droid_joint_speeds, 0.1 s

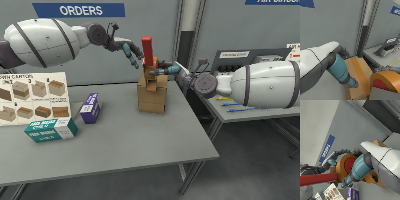R joints 135 52 -117 115 136 23 50, 785 -23 331, 15 99 0, 99 -15 -5, 102, tips 22 -4 154, 29 119 155, 5 119 155. L joints 128 43 -90 87 96 -39 47, 906 64 327, -1 -62 -78, -99 14 -10, 101, tips 21 3 153, 30 -118 155, 6 -118 154. Torso joints 377. Base. Head 0 38. Camera 241 0 559, 79 0 -62, 0 -100 0

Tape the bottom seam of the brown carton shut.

[-0.20, 0.02, 0.04, 0.06, -0.35, 0.31, -0.14, 0.27, 0.000, 0.000, 0.000, 0.000, 0.000, 0.000, 0.000, 0.000, 0.000, 0.00, -0.19, -0.27, -0.13, -0.25, 0.02, 0.16, 0.15, 0.000, 0.000, 0.000, 0.000, 0.000, 0.000, 0.000, 0.000, 0.000, 0.031, 0.000, 0.000, 0.00, 0.00, 0.00]
